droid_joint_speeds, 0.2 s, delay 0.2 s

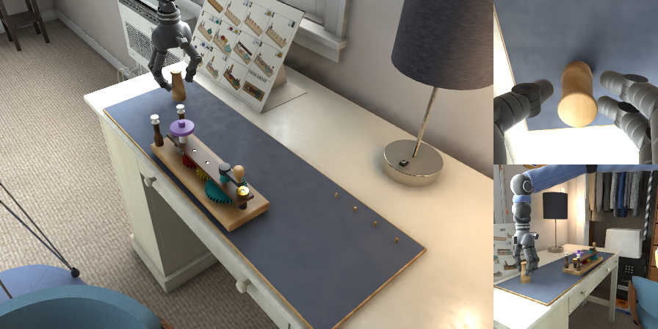R joints 100 6 -116 96 -65 7 -3, 708 124 75, 0 0 -100, -100 -5 0, 48, tips 0 -36 177, 15 35 178, -15 35 178. Torso joints 697. Base. Camera 402 -949 701, 33 67 -66, 89 -45 -1

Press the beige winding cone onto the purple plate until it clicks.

[0.00, 0.00, 0.00, 0.00, 0.00, 0.00, 0.00, 0.69, 0.000, 0.000, 0.000, 0.000, 0.000, 0.000, 0.000, 0.000, 0.000, 0.000, 0.000, 0.000, 0.00]
